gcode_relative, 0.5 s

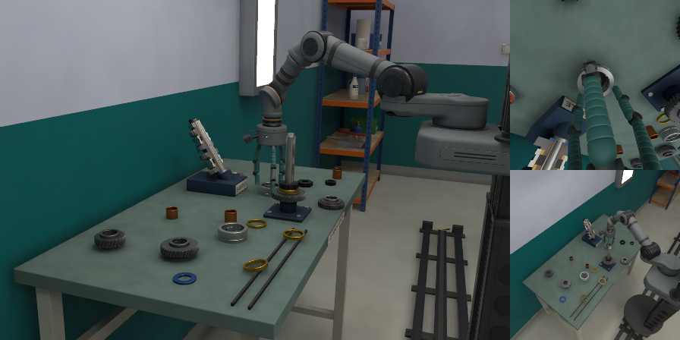R 628 -131 38, 0 -1 -100, -100 4 0, 78. Base. Camera 114 1466 516, 33 -91 -25, -94 -34 2

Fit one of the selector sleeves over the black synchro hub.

G91 G1 X-4.7 Y6.7 Z38.5 A0.2 B0.2 C0.4 S70.4
